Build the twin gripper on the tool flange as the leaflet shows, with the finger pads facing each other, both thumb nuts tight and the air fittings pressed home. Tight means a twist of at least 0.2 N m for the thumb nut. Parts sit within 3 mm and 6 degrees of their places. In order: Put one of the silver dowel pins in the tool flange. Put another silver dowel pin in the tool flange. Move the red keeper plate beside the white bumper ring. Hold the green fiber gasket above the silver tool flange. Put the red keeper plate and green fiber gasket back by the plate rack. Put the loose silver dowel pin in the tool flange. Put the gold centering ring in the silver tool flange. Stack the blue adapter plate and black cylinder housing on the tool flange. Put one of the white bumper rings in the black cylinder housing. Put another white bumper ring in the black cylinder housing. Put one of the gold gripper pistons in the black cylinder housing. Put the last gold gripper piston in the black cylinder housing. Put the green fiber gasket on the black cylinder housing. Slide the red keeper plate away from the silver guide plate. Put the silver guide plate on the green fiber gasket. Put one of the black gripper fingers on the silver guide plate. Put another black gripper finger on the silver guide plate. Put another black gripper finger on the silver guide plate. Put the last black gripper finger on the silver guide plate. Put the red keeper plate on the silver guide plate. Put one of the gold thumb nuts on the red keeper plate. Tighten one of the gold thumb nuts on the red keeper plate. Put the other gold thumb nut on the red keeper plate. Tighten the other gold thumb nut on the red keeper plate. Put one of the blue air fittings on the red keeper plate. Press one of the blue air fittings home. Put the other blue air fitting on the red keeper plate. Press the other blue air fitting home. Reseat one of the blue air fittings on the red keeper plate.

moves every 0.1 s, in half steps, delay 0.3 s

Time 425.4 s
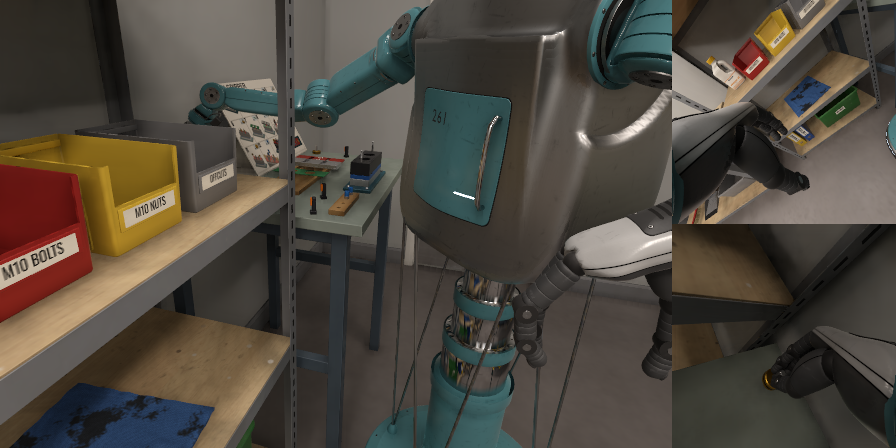C522 R401574527500600500403500478000t515538624i524554626m506552625e495527528 L555549319500600500598500478070t515496624i521411625m504411625e648502324

R548456512
R558460514
R562464514
R565470515499502498500
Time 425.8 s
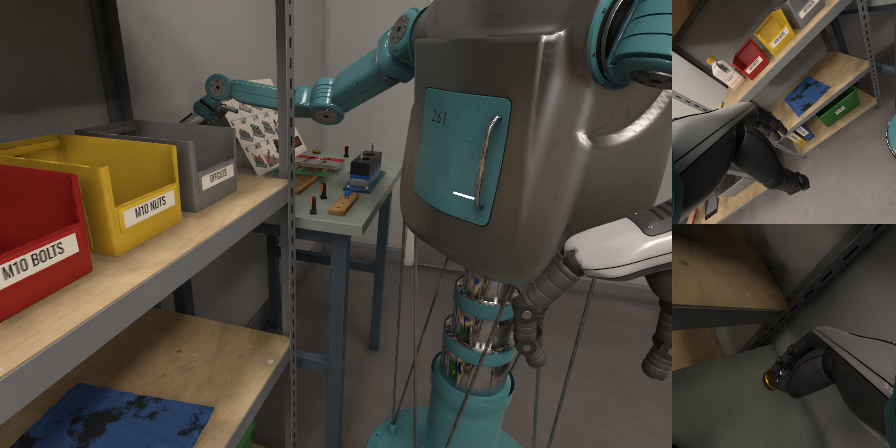C522 R406567529500600501402500478000t515538624i524554626m506552624e499526533 L555549319500600500598500478070t515496624i521411625m504411625e648502324

R568474516
R569478518
R569480518
R569482518
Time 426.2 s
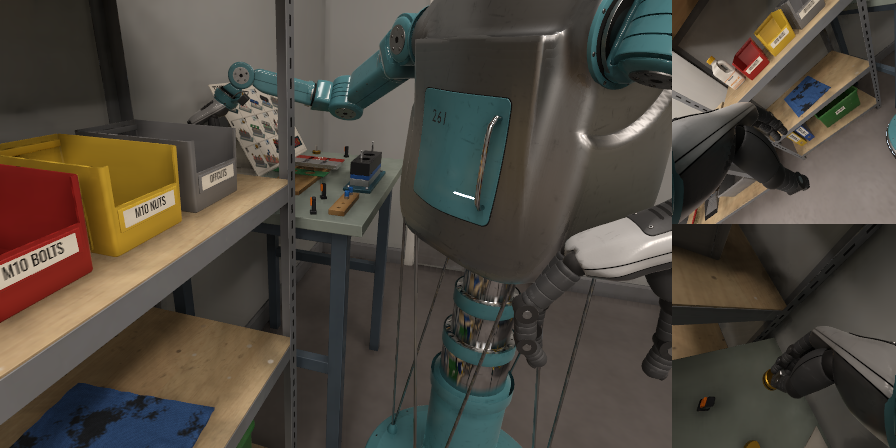C522 R421559532499600501402500479000t515538624i524554626m506551624e515525545 L555549319500600500598500478070t515496624i521411625m504411625e648503324

R571484519499502498500
R574488520
R571488519
R571490519
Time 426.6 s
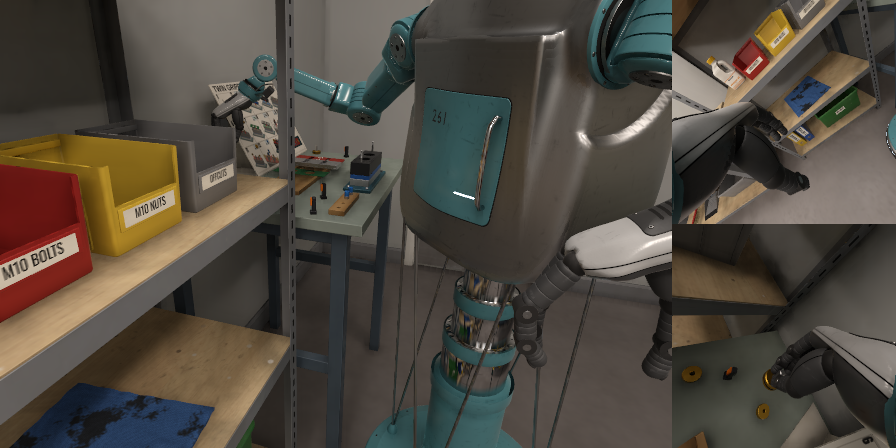C522 R434555536499600500402499479000t515538624i524554626m506551624e524528547 L555549319500600500598500478070t515496624i521411625m504411625e648503324

R571492519
R573492518
R573492518499502498500
R573492518
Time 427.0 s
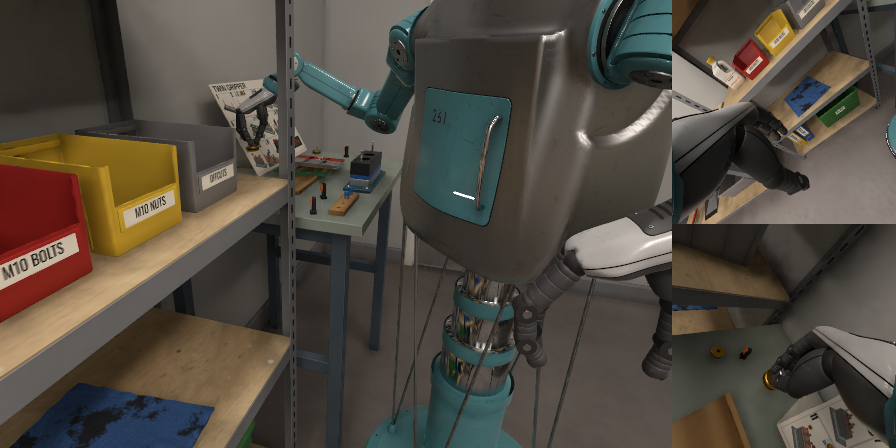C522 R450553540499600500402499479000t515538624i524554626m506551624e537533546 L555549319500600500598500478070t515496624i521411625m504411625e648502324

R573494518
R571496519
R570496517
R570496517
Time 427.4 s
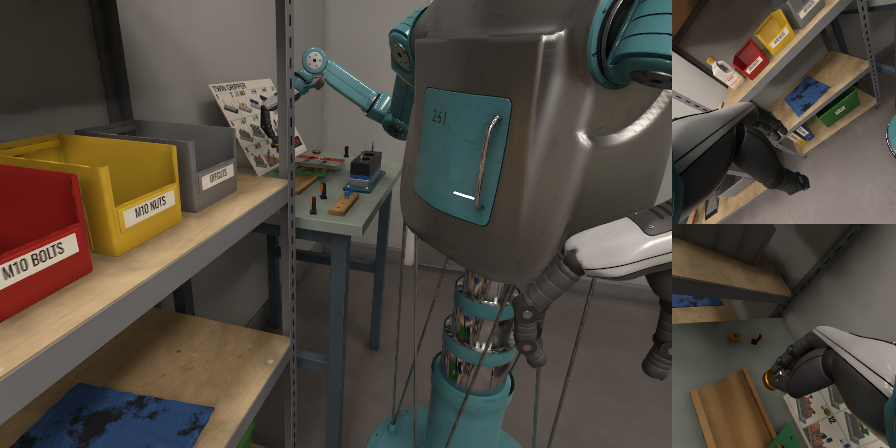C522 R467551544500600500402500480000t515538624i524554626m506551624e552537543 L555549319500600500598500478070t515496624i521411625m504411625e648502324

R570498517500502500500
R572500516
R571500515
R570500515499500498500
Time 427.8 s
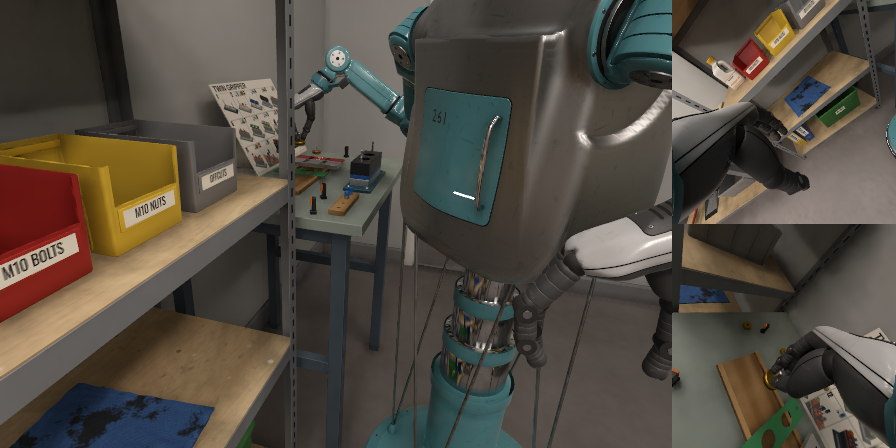C522 R481550547500600500402500481000t515538624i524554626m506551624e561538540 L555549319500600500598500478070t515496624i521411625m504411625e648502324

R570502515
R571504515
R571506515499502498500
R571510515
